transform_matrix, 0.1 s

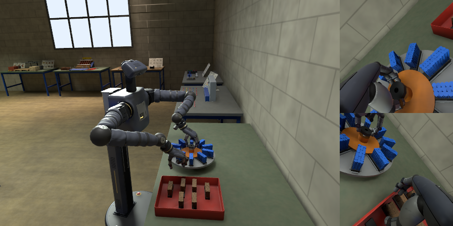R 440 -240 939, 0 0 -100, 79 61 0, 59, tips 15 10 124, 24 83 125, 6 83 125, -10 40 66, -22 39 59. L 459 38 927, 0 0 -100, -100 -4 0, 34, tips 13 -22 124, 23 -70 125, 6 -72 125, -10 -43 56, -22 -42 51. Base. Camera 761 -1270 1645, -31 89 -33, 95 32 -3
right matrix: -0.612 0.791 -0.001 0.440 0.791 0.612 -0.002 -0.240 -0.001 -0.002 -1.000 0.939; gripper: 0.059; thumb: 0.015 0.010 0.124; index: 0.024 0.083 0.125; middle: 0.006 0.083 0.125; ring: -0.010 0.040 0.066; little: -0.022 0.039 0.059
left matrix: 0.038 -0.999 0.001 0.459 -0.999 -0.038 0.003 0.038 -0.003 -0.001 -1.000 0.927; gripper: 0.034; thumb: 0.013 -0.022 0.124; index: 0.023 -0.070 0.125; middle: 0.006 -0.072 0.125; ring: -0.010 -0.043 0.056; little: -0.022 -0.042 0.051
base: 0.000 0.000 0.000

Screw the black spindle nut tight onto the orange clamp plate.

right matrix: -0.612 0.791 -0.001 0.440 0.791 0.612 -0.002 -0.239 -0.001 -0.002 -1.000 0.939; thumb: 0.015 0.009 0.124; index: 0.023 0.083 0.125; middle: 0.006 0.084 0.125; ring: -0.010 0.041 0.065; little: -0.021 0.039 0.059
left matrix: -0.299 -0.954 0.000 0.459 -0.954 0.299 -0.001 0.038 0.001 -0.001 -1.000 0.926; gripper: 0.019; thumb: 0.018 -0.060 0.109; index: 0.021 -0.051 0.119; middle: 0.005 -0.051 0.117; ring: -0.011 -0.043 0.055; little: -0.021 -0.042 0.051
